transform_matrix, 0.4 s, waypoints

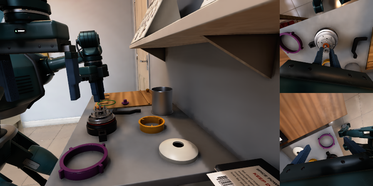R 331 -394 219, 0 0 -100, -98 21 0, 110. L 400 -111 127, 7 -5 -100, 49 87 0, 21. Base. Camera 466 -706 286, 14 96 -25, 99 -16 -4
right matrix: -0.207 -0.978 -0.001 0.331 -0.978 0.207 0.000 -0.394 0.000 0.001 -1.000 0.219; gripper: 0.110
left matrix: -0.867 0.493 0.074 0.400 0.491 0.870 -0.047 -0.111 -0.088 -0.005 -0.996 0.127; gripper: 0.021
base: 0.000 0.000 0.000

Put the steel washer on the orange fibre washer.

left matrix: -0.862 0.501 0.078 0.400 0.499 0.865 -0.045 -0.112 -0.090 0.000 -0.996 0.124; gripper: 0.015
